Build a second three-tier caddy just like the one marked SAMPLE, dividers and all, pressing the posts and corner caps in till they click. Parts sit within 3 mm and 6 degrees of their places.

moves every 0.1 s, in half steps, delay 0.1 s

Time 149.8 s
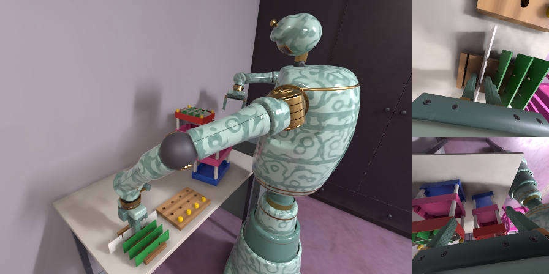C525 R545597559478586454590500457110e628542569 L439662382500600500579500439020e486559354

hold
hold
hold
hold
hold
L500482500
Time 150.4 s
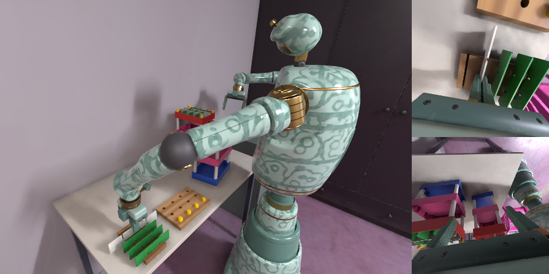C525 R545597559478586454590500457110e628542569 L439662382500600500579500439002e486559354

L500464503
L502452513
L506444525
L513430540500498500500
L519420550500496500500e493448497
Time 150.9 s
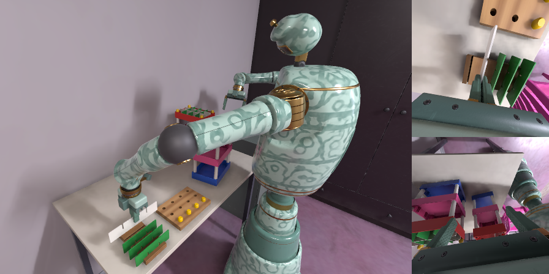C525 R545597559479586454590500457110e628542569 L439650386500600500579500439002e486553351

L523416557499496498500e494450502
L526416560500496497500
L529416561500496497500
L533416560499496498500
L538418564500496500500
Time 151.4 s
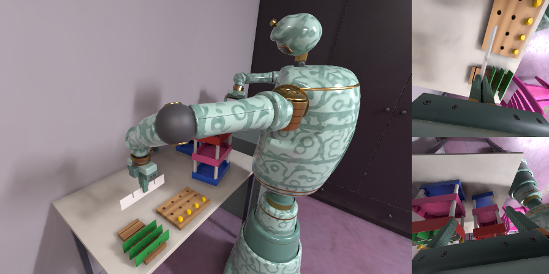C525 R545597559479586454590500457110e628542569 L446628402500600500582500442002e486541350

L540418567500496500500
L543422567500496497500
L549426568500494497500
L550432570
L551434572500496500500
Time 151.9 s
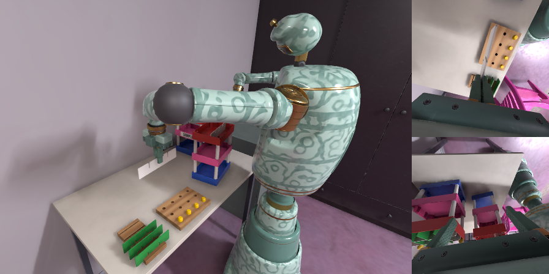C525 R545597559479586454590500457110e628542569 L458607420500600500584500446002e484531355

L555440577500496500500e490462551
L557446577499496498500
L560452580500496497500
L563456581502494499500
L563460581
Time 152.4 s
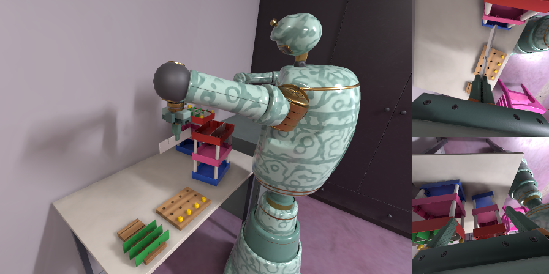C525 R545597559479586454590500457110e628542569 L473592441500600500586500449002e481522369

L561464582500496500500
L562472586502496499500
L563478585502496499500
L562488586502496499500
L560496587502496499500
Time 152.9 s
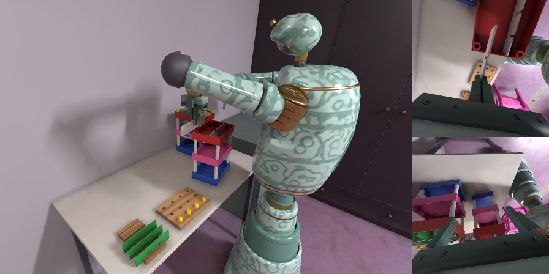C525 R545597559479586455590500457110e628542569 L489584464500600499588499453002e481517391

L559506590501496502500
L558516591501496502500
L552524586
L541528574503498500500
L528526553503498500500
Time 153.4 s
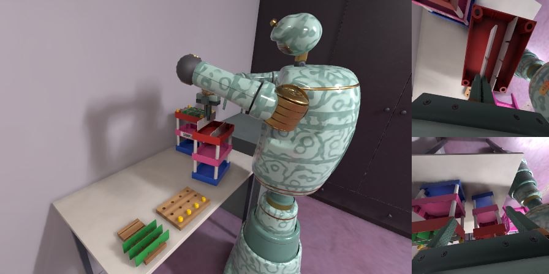C525 R545597559479586455590500457110e628542569 L506588490500600499590499456002e490521421

L517524534
L506516515
L502506503
hold
hold
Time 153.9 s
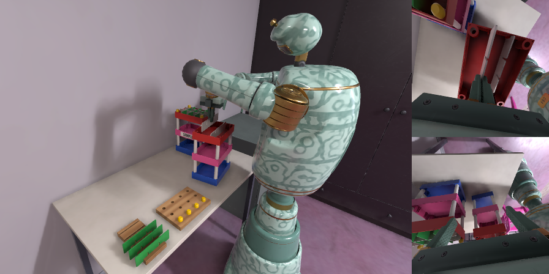C525 R545597559478586454590500457110e628542569 L508592494500600500590500457002e492524426

hold
hold
L499498498
hold
L499498498
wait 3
L503502500
L506506501499498498500
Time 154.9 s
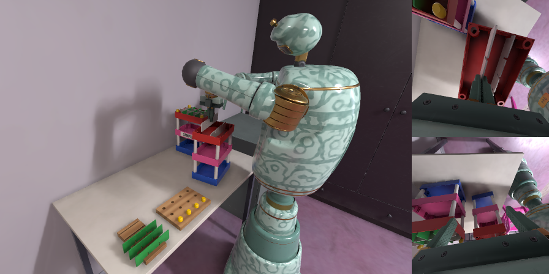C525 R545597559478586454590500457110e628542569 L508592494500600500590500457002e492523425

L506508501
L504510499
hold
hold
hold
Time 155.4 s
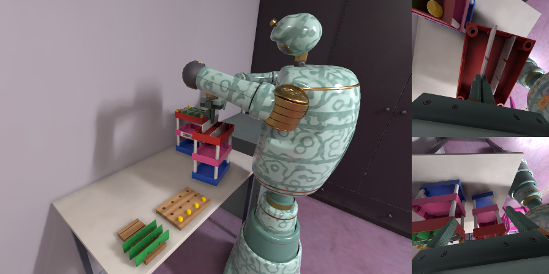C525 R545597559478586454590500457110e628542569 L509594495501600499591499458002e492525426

L500500500
L500502500
L500506500503502500500
L500508500
L500510497500500500500
L502510499
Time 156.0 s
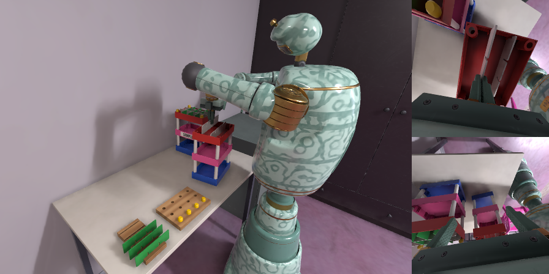C525 R545597559478586454590500457110e628542569 L508595495501600501590500457002e491526426

L500508500
hold
hold
L502498499
hold
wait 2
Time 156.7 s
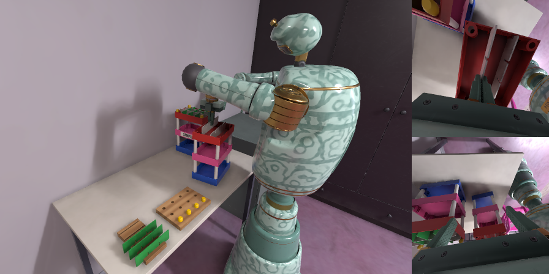C525 R545597559478586454590500457110e628542569 L508597495501600500590499457002e491527426

L500504497
L500510497
L500512500
L500512500
L502510499
L502510499
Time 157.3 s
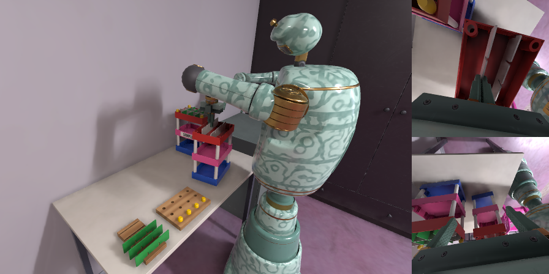C525 R545597559478586454590500457110e628542569 L508599495501600500590499457002e491528427

L502510499
L500510500
L500510500
L502510499
L502508499
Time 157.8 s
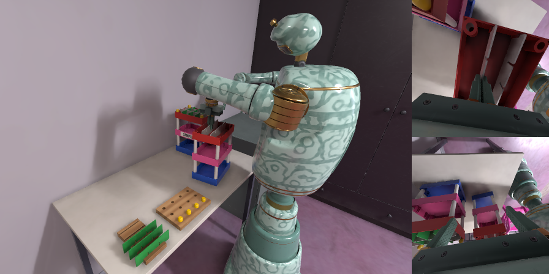C525 R545597559478586454590500457110e628542569 L508603495501600500590499457002e491530427

hold
L502504499
hold
hold
L500500500500500500500
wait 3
L502500499500500500518
hold
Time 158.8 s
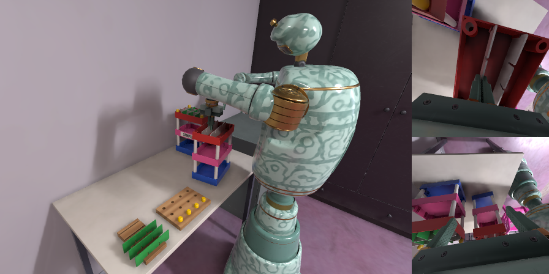C525 R545597559478586454590500457110e628542569 L508603495500600500590500457002e491530427

hold
hold
L499494498
L500480497
L500468497
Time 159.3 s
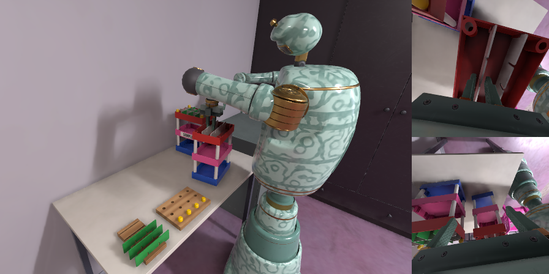C525 R545597559478586454590500457110e628542569 L508603495500600500590500457020e491530427

L495458493
L484456484
L464460470
L445470453499502498500
L430482437499504498500
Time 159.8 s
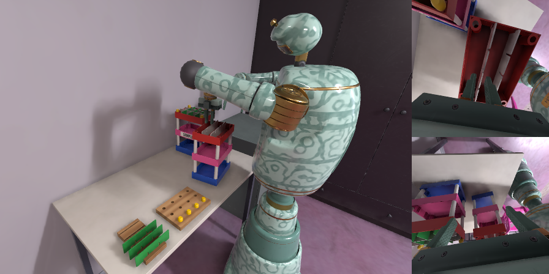C525 R545597559478586454590500457110e628542569 L505593491500600500590500457020e489524422

L428496426500504500500
L430508420500504500500
L435516416500504500500
L442524416498506501500
L447532415
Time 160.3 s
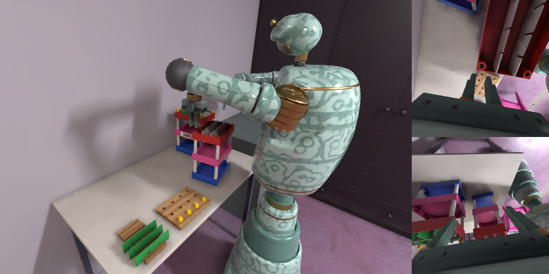C525 R545597559478586454590500457110e628542569 L486592471501600501589499454020e482522401

L451538414497504500500
L457540415499504498500
L458544414500504500500
L460550413500506500500
L463552414498506501500
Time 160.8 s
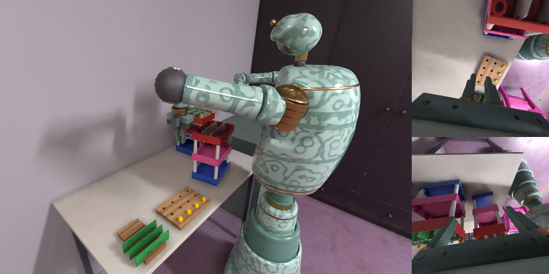C525 R545597559478586454590500457110e628542569 L473603448501600500586499450020e479527379

L463554414498504501500
L466556414500504500500
L468554414500504500500
L470554416500504500500
L470554416500504500500
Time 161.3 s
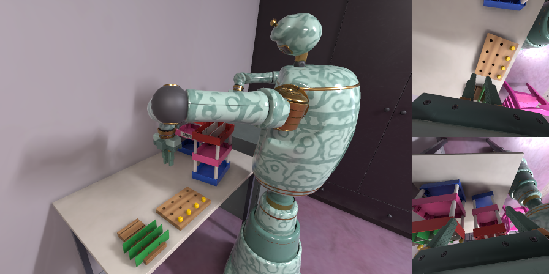C525 R545597559478586454590500457110e628542569 L463618425501600500584499446020e482534361

L468556414498504501500
L467556413498504501500
L467558413500504500500
L468560414500504500500
L467558416501504502500
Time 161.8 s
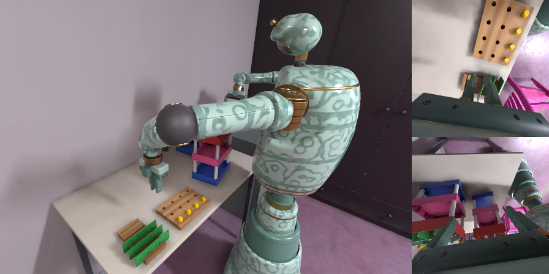C525 R545597559478586454590500457110e628542569 L454634402501600500582499442020e487542348

L468556417500504503500
L473552424498504501500
L477544437
L486536453500502500500
L495524469
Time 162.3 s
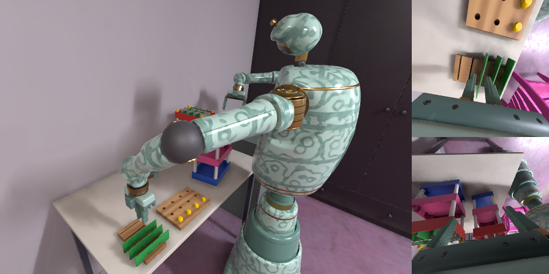C525 R545597559478586454590500457110e628542569 L447649381501600500579499439020e490549344

L498512484
hold
hold
hold
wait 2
L503498500
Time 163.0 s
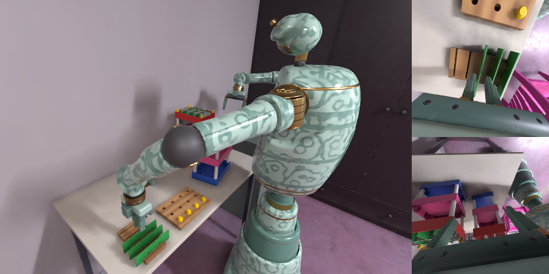C525 R545597559478586454590500457110e628542569 L446652377501600500579499439020e490550343

hold
hold
L502514499501500502500
L503528500
L503534500
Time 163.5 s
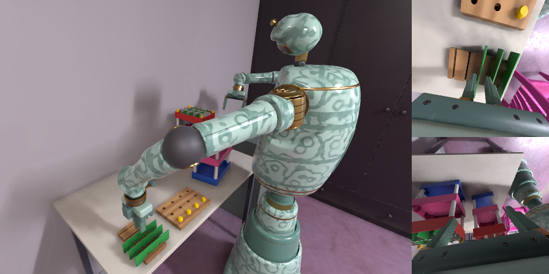C525 R545597559478586454590500457110e628542569 L446654377501600500579499439020e490551343

L501536502
L501530502500500503500
L500522500
L500512500
hold
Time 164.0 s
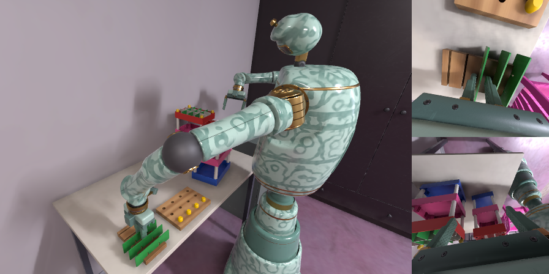C525 R545597559478586454590500457110e628542569 L446662377500600500579500439020e489556346

hold
L502498499500500500480
hold
hold
hold
hold
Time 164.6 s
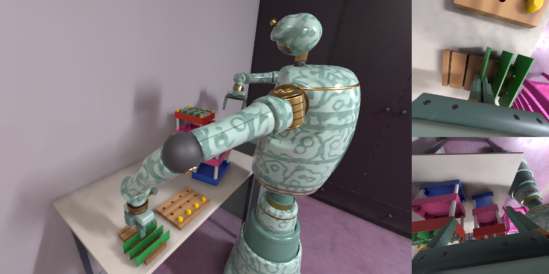C525 R545597559478586454590500457110e628542569 L446662377500600500579500439002e489556347

hold
hold
hold
hold
hold
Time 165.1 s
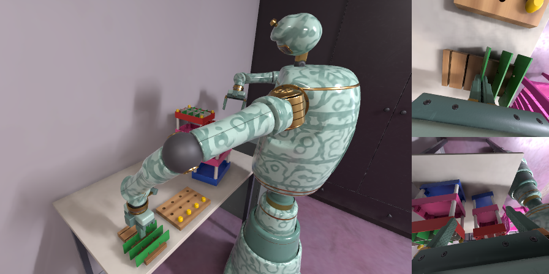C525 R545597559478586454590500457110e628542569 L446662377500600500579500439002e489556347

hold
hold
hold
hold
hold
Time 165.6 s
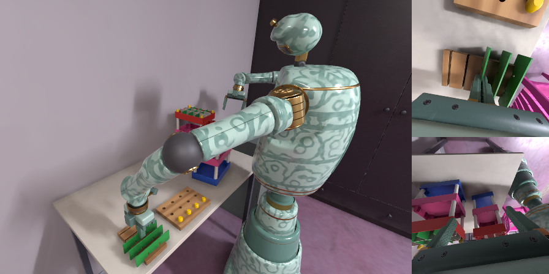C525 R545597559478586454590500457110e628542569 L446662377500600500579500439002e489556347

hold
hold
hold
hold
hold
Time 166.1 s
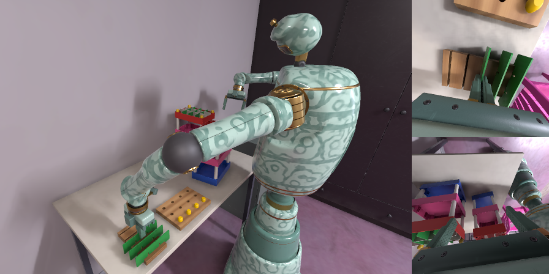C525 R545597559478586454590500457110e628542569 L446662377500600500579500439002e489556347

hold
hold
L500482500e499484496
L503462500e501472487
L508452511502498499500
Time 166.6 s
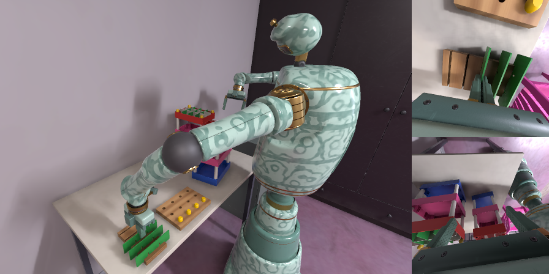C525 R545597559479586454590500457110e628542569 L446661377500600500579500439002e489555346

L514446527502492499500
L521434544500484500500
L528424556499476498500
L533420560499470498500
L535416563499468498500
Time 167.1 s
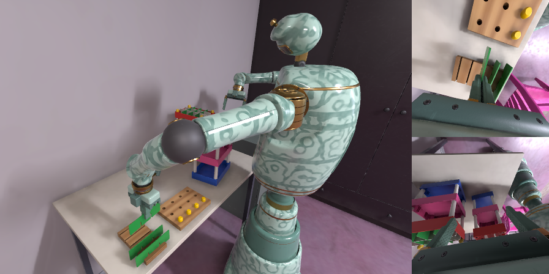C525 R545597559479586454590500457110e628542569 L451644385499600500586501448002e490546342

L538418564499468498500
L541422564502468499500
L540424567502466499500
L540424570500466497500
L542428573499466498500e479468540
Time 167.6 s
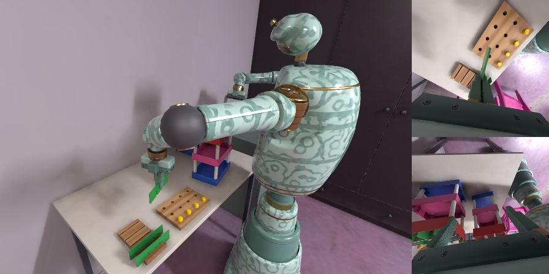C525 R545597559479586454590500457110e628542569 L461623402499600500597501477002e490538342

L543432577499466498500e479466542
L543436577502466499500e478472552
L544436582502464499500
L545442581500464500500
L546448582500466500500
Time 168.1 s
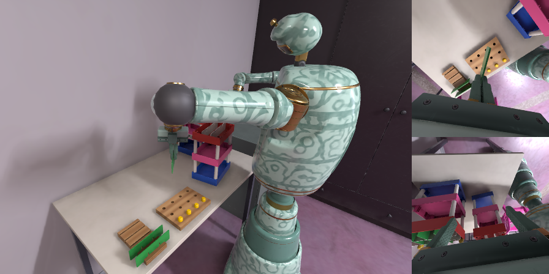C525 R545597559478586455590500457110e628542569 L473602425500600500599500513002e483529359

L546452585502466499500
L544454586502464499500
L547458587500464500500
L551462589502464499500
L552466590502466499500
